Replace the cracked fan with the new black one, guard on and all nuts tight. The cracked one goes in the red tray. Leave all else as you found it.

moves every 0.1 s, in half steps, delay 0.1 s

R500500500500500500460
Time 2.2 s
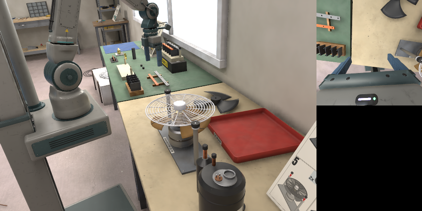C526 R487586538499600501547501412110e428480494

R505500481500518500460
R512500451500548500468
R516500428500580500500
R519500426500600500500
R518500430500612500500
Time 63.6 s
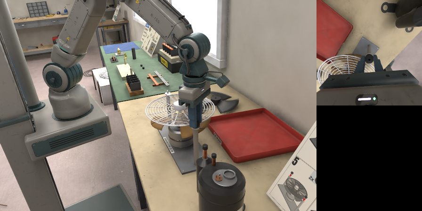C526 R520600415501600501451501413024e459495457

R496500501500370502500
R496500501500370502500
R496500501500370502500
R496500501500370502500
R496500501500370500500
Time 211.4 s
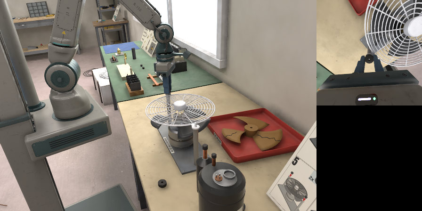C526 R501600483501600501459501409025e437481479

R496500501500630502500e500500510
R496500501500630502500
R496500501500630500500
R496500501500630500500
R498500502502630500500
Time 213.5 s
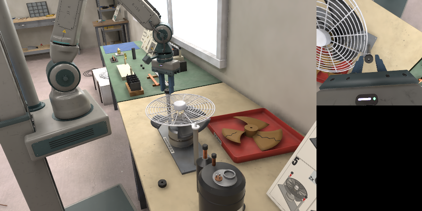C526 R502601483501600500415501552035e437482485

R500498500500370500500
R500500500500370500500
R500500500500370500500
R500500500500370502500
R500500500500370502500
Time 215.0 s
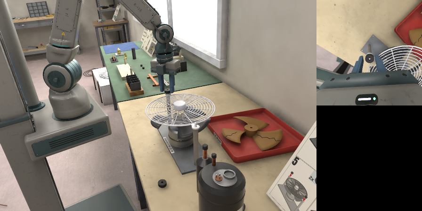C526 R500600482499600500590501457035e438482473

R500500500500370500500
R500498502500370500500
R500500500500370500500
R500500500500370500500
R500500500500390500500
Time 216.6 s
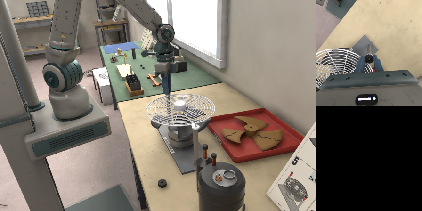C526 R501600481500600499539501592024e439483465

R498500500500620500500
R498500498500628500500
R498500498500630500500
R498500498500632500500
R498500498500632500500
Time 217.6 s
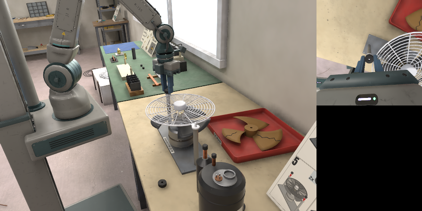C526 R501601483499600501555501417024e438482475

R496500499500630502500
R496500499500630502500
R496500499500630500500
R496500499500630500500
R496500501500630500500
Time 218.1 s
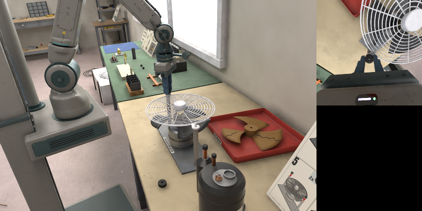C526 R501601483501600501449501414024e438482479

R496500501502630500500
R496500501502630500500
R496500501502630500500
R498500502500630500500e500500512
R498500502500630500500
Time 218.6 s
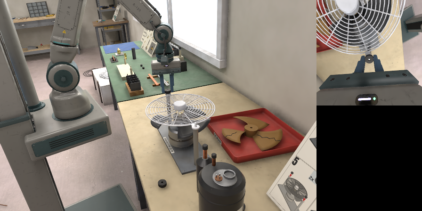C526 R502601483501600500400501508024e437482484

R498500502500630500500
R498500502500628500500
R498500502500590500500
R500500502500542500500
hold
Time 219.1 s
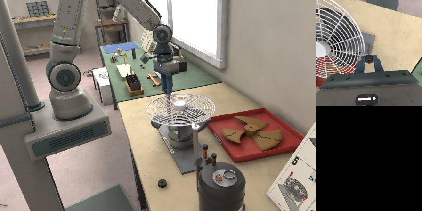C526 R502601482501600499449501586024e437482488

hold
R500500500500500500515
R500500500500500500510
hold
hold
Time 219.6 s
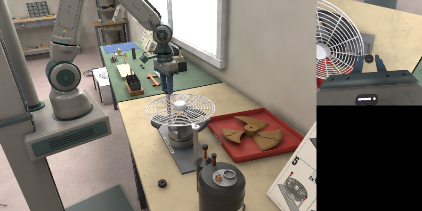C526 R502601482501600499450501587034e437482488

R500500500500496500500
R500500500500458500500
R500500500500412500500
R500500500500380500500
R500500500500372500500
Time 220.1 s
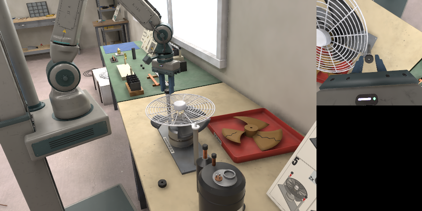C526 R502601482501600499421501562034e437482487

R500500500500370500500
R500500500500370500500
R500500500500370500500
R498500500500370502500
R498500500500370502500
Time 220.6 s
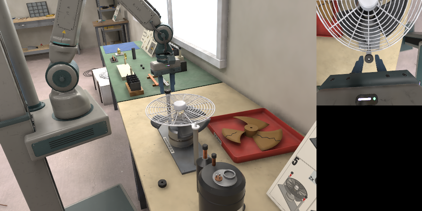C526 R502601483501600501410501456034e437482482

R500500500500370500500
R502500500502370500500
R500498500500370500500
R500500498500370500500
R500500500500370500500
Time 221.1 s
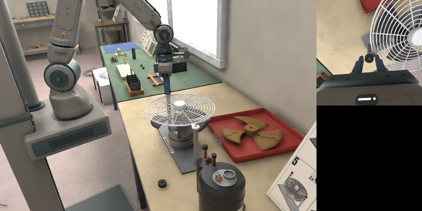C526 R501601483500600501501501400034e438481478

R500500500500370500500
R500500500500370500500
R500500500500370500500
R500500500500370500500
R500500500500370500500
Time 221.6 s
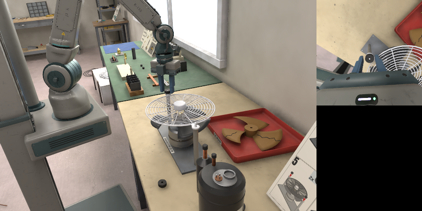C526 R500601482499600500590501457034e438482473

R500500500500370500500
R500500500500370500500e502504474
R500500500500372500500
R500500500500372500500
R500500500500374500500
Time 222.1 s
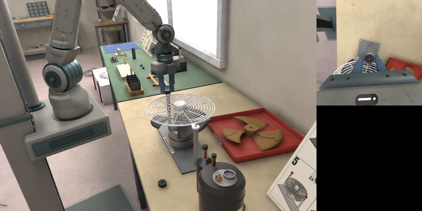C526 R501601481499600499578501562034e439482468

R500500500500410500500
R500500500500458500500
hold
R500500500
hold
R500500500500500500480
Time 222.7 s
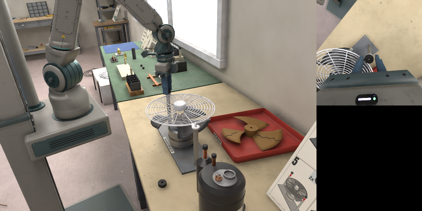C526 R501601481500600499537501593034e439483465

R500500500
hold
hold
R500500500500518500500
R500500500500558500500
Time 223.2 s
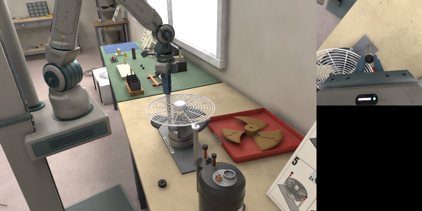C526 R501601481500600499540501592024e439483465

R500500500500594500500
R500500498500610500500
R500500498500614500500
R498500498500614500500
R498500498500614500500
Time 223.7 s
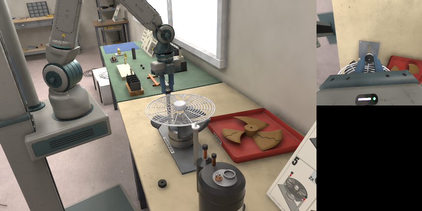C526 R501601482499600499597501526024e439482470

R498500498500614500500
R498500498500616500500
R498500498500616500500
R496500497500614500500
R496500497498614500500
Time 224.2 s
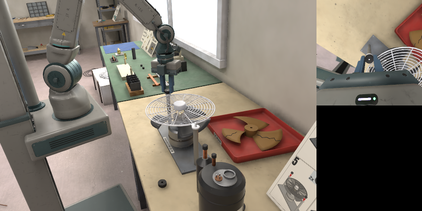C526 R500601483499600501581502441024e438482473

R496500499498614500500
R496500499498614500500
R496500499500614500500
R496500499500614500500
R496500499500616500500
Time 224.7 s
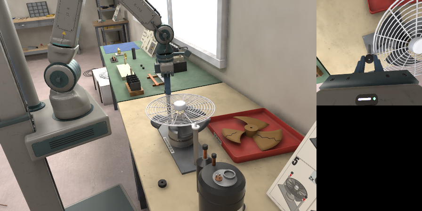C526 R501601483500600501496501400024e438482477

R496500499500616502500
R496500499500614502500
R496500499500614500500
R496500499500614500500
R496500501500614500500e499500508
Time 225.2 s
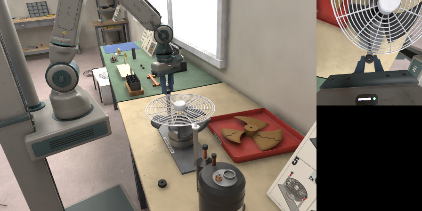C526 R502601483501600501410501457024e437482482

R496498501502600502500
R498498500502560502500
R498498500500524500500
hold
hold
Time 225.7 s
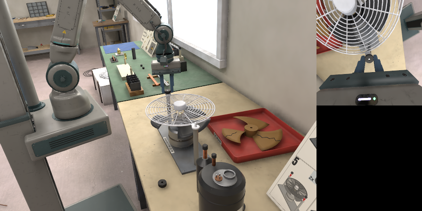C526 R502601483501600501400501500024e438482483

R496500499500502500518
hold
hold
hold
R502498498
R500472490
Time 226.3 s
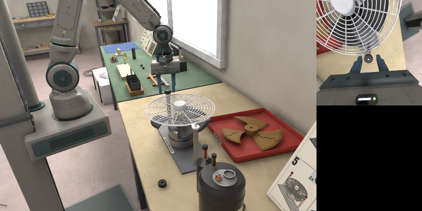C526 R502601483501600501400501501042e437482483

R498444477500498500500
R493444444500490500500
R491470409500480500500
R489492385500472502500
R488500378500466500500
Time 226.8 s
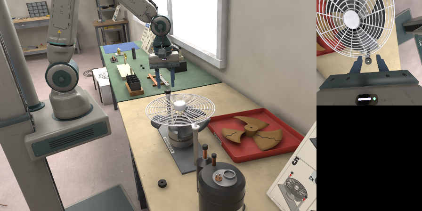C526 R501592473501600501400501495042e431479479

R486500380500464500500
R486500378500462500500
R486500378498462500500
R486502378498462500500
R488502380498462500500
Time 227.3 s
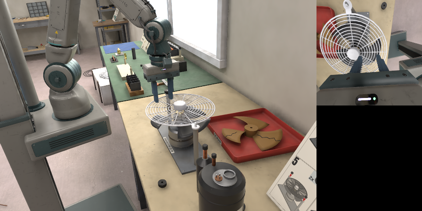C526 R497592443501600501406501465042e433480471

R488502380500462502500
R490500381500460500500
R486500380500460500500
R485514384498462500500
R486534390498462500500
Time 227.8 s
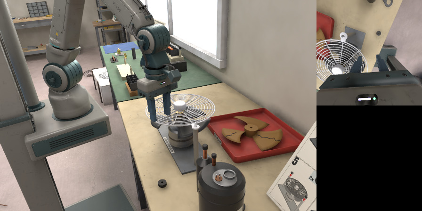C526 R494592413501600502423502436042e440483460

R490566417498462500500
R495594446500462500500
R498612477500464500500
R501616492498468500500
R500606500498478500500
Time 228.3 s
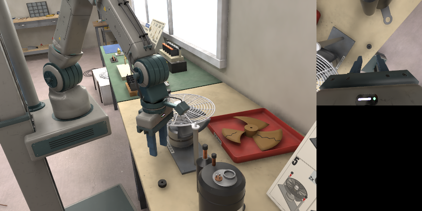C526 R491610395500600502448502415042e450493444

R499592504498488500500
R500570502500494500500
R500552500
R502530500
hold
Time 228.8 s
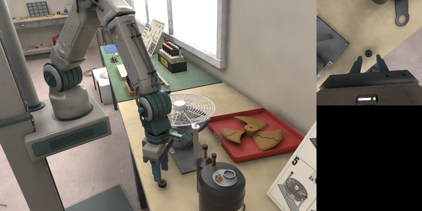C526 R491631395499600501458501409042e458503436

hold
hold
hold
R500516500
R500534502
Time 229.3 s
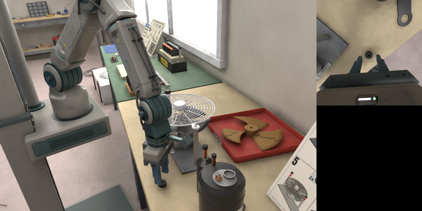C526 R491633395500600501458501409042e459504435

R500540502
R502532502
R502518502
hold
R500500500
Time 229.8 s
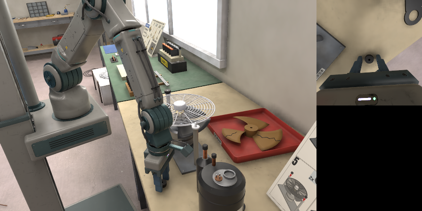C526 R491640395500600501458501409042e462508432

hold
hold
R500500500500500500472
hold
hold
hold
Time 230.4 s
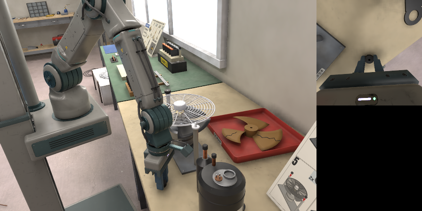C526 R491640395500600501458501409024e462508432

R500484500
R500456500
R500422500500492500500
R500398502500476500500
R500392500500450500500
R500402500500420500500
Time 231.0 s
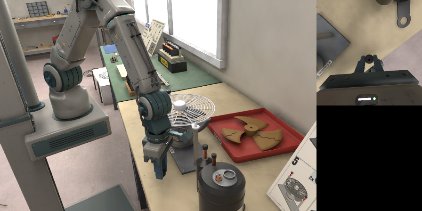C526 R491624395500600501468501405024e453497439

R500412498500398500500
R500414498500390500500
R502412502500388500500
R507412505500388500500
R520418514500388500500
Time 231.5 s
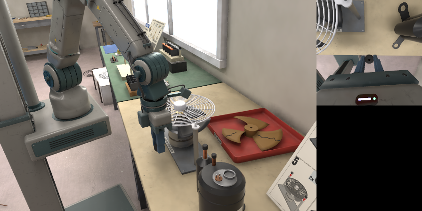C526 R491604395499600500544501410024e441490441

R536430524500390502500
R553450535500390502500
R564470543500388500500
R569488548502388500500
R573496551500388500500
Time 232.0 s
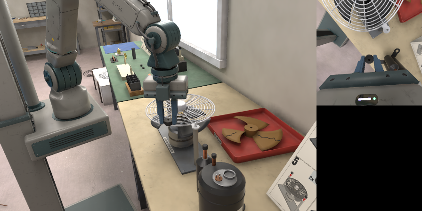C526 R500588400499600499599501486024e437487443

R570500552500402500500
R565500549500426498500
R552504539502456498500
R538512527500480500500
R520514514500494500500
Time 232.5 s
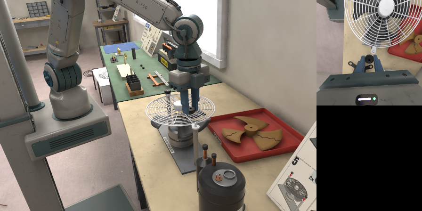C526 R518588412499600499582501557024e445492440

R507508507
hold
R500500500
hold
hold
R498504498
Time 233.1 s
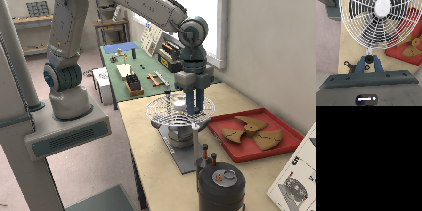C526 R520590414499600499582501558024e445492440

R499508496
R499512496
R498512498
R498512500
R500512500
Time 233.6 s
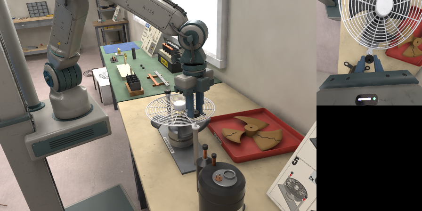C526 R520592413499600499582501558024e446493439

R500512500
R500512500
R500512500
R500512500
R500512500
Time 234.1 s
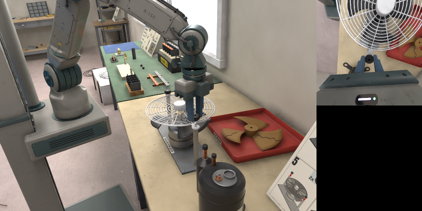C526 R520595413499600499582501558024e447494439

R500512500
R500512500
R500512500
R498512500
R500512500
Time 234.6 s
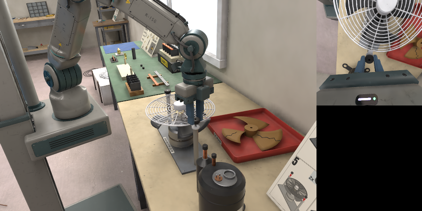C526 R520598413499600499582501558024e448495438

R500514500
R500512500
hold
R500504498
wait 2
R500504498500546500500
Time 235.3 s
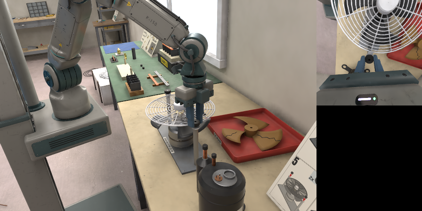C526 R520600413499600499582501558024e449495437

R500504498500592500500
R500504498500618500500
R500504498500620500500
R498504498500622500500
R498504498500622500500
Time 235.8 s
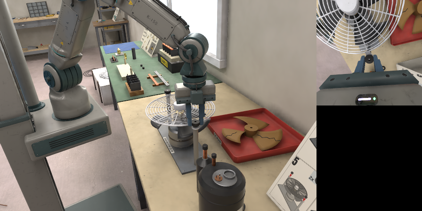C526 R519600414499600500600501492024e451495442

R498504498500622502500
R498504498500620502500
R498504498500620500500
R498504498500622500500
R498504500500622502500
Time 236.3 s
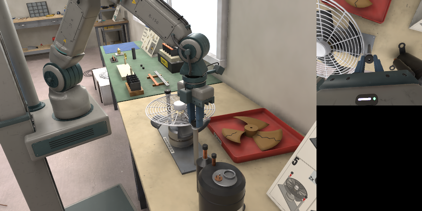C526 R519600415500600501545501411024e455494450

R498504500500622502500
R496504499502622500500
R496504499502622500500
R496504499500620500500
R498504500500620500500
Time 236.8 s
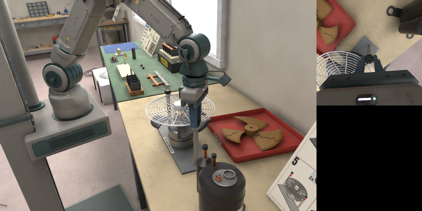C526 R520600415501600501446501416024e459495457

R498504502502622500500e516508523
R498504502502622500500
R498504502502622500500
R498504502500620500500
R498504502500620500500
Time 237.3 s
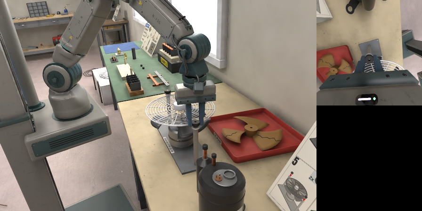C526 R521600414501600500401501514024e464497465

R500504502500622500500
R500504502500622500500
R500504500500622500500
R500504500500620500500
R500504500500614500500
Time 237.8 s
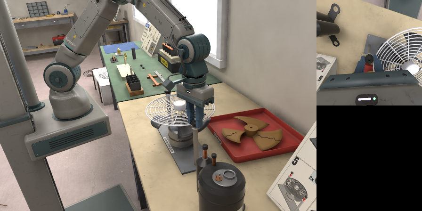C526 R521600413501600499452501588024e468500472

R500504500500576500500
hold
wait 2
R500500500
hold
hold
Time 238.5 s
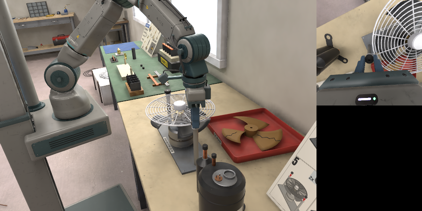C526 R520600413500600499503501600024e471503476

hold
R500500500500500500514
R500500500500500500510
hold
hold
R500500500500482500500
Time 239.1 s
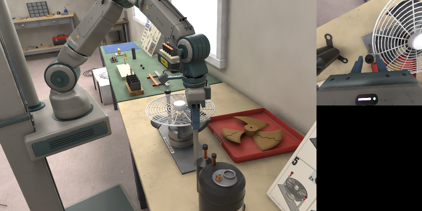C526 R520600413500600499503501600038e471503476

R500502500500436500500
R500504500500394500500
R500502498500374500500
R500500500500372500500
R500498500500370500500
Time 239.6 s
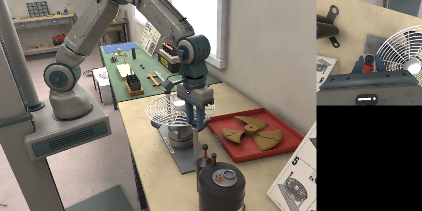C526 R521601413501600499429501570034e467499469

R500498502502370500500
R500498500502370500500
R500500500500370500500
R500500500500370500500
R500498500500370500500
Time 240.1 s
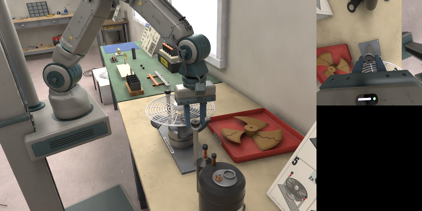C526 R521601415501600501403501477034e462497462

R500498498500372500500
R498500500500372500500
R500500502500370500500
R500500500500370500500
R500498500500370500500
